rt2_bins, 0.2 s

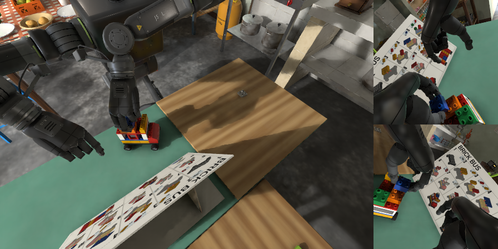R 438 -327 162, 0 0 -100, 83 56 0, 52, tips 15 1 124, 15 93 125, 7 44 74, -10 41 66, -21 39 60. L 421 -197 154, 0 0 -100, -81 59 0, 25, tips 15 -26 124, 23 -66 125, 5 -66 125, -10 -43 56, -22 -42 51. Base. Camera 768 -229 592, -44 32 -84, 59 80 -1

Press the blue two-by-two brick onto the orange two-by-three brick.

0 128 128 128 128 128 128 116 128 128 128 128 128 128 128 128 128 128 128 128 128 128 128 127 126 128 128 128 128 227 128 128 128 128 128 128 128 128 128 128 128 128 128 128 128 128 128 128
